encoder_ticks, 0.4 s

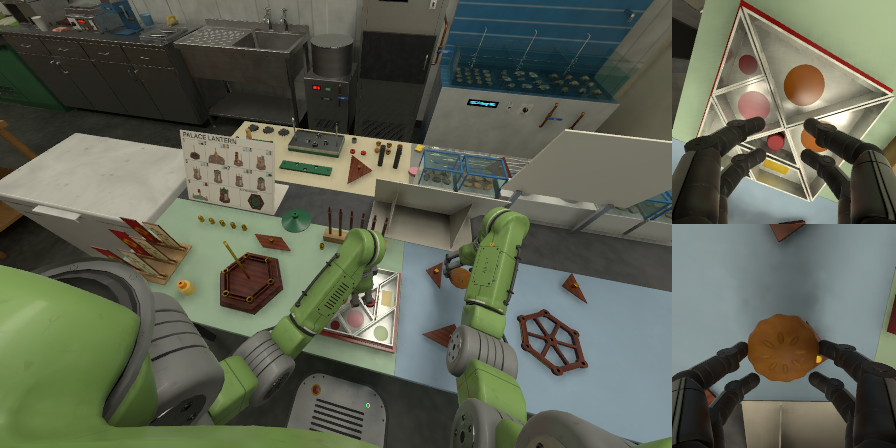R joints 12 7 36 65 127 138 25, 538 -295 949, 1 -1 -100, -1 100 -1, 67, tips 19 -42 147, 18 41 147, -18 34 146, -18 -35 146. L joints -29 -23 57 79 121 147 -4, 390 24 960, 0 0 -100, 90 44 0, 38, tips 18 27 147, 18 -27 147, -18 -27 146, -18 26 146. Torso joints 818. Base. Camera 106 17 1657, 59 15 -79, 24 -97 0
2184,2132,2453,2793,3497,3616,2333,67,19,-42,147,18,41,147,-18,34,146,-18,-35,146,1714,1782,2694,2946,3425,3716,2006,38,18,27,147,18,-27,147,-18,-27,146,-18,26,146,818,0,0,2048

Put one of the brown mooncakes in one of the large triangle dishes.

2084,2079,2469,2846,3471,3653,2406,52,19,-39,147,18,36,147,-18,35,146,-18,-35,146,1771,1732,2716,2991,3391,3756,2057,37,19,27,147,18,-27,147,-18,-27,146,-18,27,146,818,0,0,2048
